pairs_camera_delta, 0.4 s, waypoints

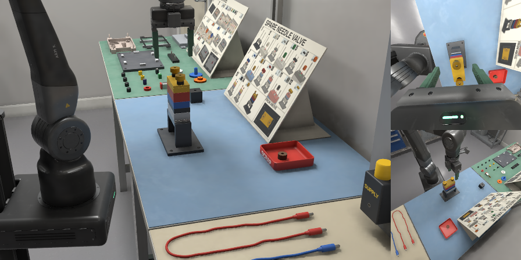R -59 -210 1317, 1 91 41, 98 -8 16, 80. Base. Camera 598, -1 -91 -41

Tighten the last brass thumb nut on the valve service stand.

position x=-41 y=-62 z=+25 rotation rx=+0.0 ry=+0.0 rz=+0.2 | base forward=+0 left=+0 turn_left=+0.0
